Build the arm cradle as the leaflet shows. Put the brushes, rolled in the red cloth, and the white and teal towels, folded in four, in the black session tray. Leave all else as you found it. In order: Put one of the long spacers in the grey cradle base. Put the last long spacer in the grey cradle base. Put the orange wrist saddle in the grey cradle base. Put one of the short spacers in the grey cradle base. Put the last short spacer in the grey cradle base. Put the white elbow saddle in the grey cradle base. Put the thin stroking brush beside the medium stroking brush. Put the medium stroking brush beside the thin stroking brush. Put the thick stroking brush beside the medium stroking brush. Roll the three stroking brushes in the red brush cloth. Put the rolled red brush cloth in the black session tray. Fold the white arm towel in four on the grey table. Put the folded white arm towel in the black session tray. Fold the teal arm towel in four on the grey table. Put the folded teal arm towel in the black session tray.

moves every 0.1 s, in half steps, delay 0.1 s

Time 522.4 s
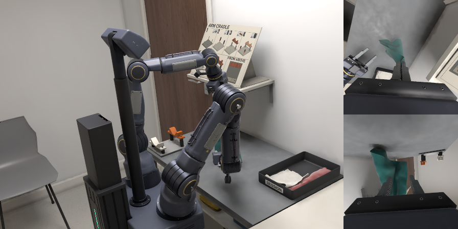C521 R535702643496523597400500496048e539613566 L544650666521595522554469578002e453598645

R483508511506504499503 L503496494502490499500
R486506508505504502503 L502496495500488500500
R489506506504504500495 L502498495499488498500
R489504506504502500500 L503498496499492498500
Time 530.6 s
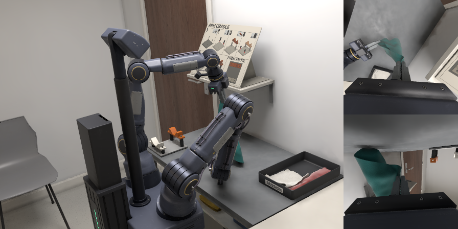C521 R535708657509510599400502509002e548627584 L544650666523594524551467579002e452598644

R500496484491498496500 L493500504502516495500
R500496484491498496500 L493500504502518495500
R501494481491498496500 L492498502502518495500
R503492480491496496500 L493500504504520495500
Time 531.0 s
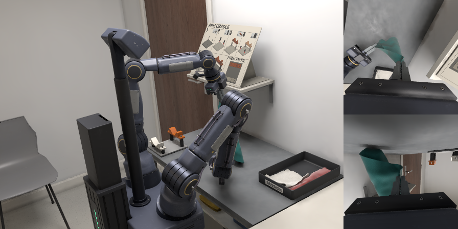C521 R536707654508515598400505507002e546622580 L543651667530593522560464572002e447597648

R503492480489496497500 L493500504503522494500
R503492480488496495500 L493500504503522494500
R503490480488496495500 L491502505503524494500
R505490479488496495500 L491502505503526494500
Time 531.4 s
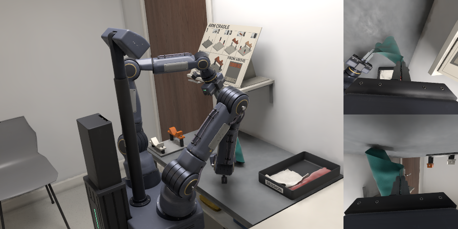C521 R537705649506523597400509503002e541616573 L542651668537591519569459560002e441597652

R504490478487496493500 L492500507502528492500
R505488479486496494500 L489500506504528491500
R505486479486496494500 L488500507504530491500
R507484480486494494500 L489500506505530493500
